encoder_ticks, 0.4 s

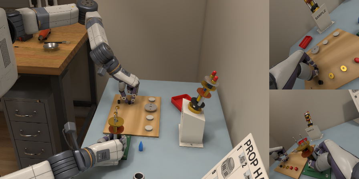R joints 22 50 -41 107 94 -16 28, 539 -107 864, 5 93 -36, 99 -1 12, 7, tips 22 31 124, 17 63 125, 6 43 72, -10 40 64, -21 39 58. L joints 90 46 -107 115 43 -66 83, 550 161 845, 2 0 -100, -100 0 -2, 2, tips 15 -35 125, 16 -58 127, 6 -45 62, -10 -43 56, -22 -42 51. Torso joints 626. Base. Camera 677 -840 1475, -9 86 -50, 99 11 1
2296,2622,1582,3262,3114,1868,2370,7,22,31,124,17,63,125,6,43,72,-10,40,64,-21,39,58,3074,2577,835,3361,2541,1298,2998,2,15,-35,125,16,-58,127,6,-45,62,-10,-43,56,-22,-42,51,626,0,0,2048

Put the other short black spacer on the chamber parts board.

2296,2618,1574,3250,3109,1861,2368,8,15,30,124,15,63,125,6,43,72,-10,40,64,-21,39,58,3073,2574,834,3355,2544,1301,2995,18,15,-26,125,15,-69,125,6,-45,66,-10,-42,59,-22,-41,55,626,0,0,2048
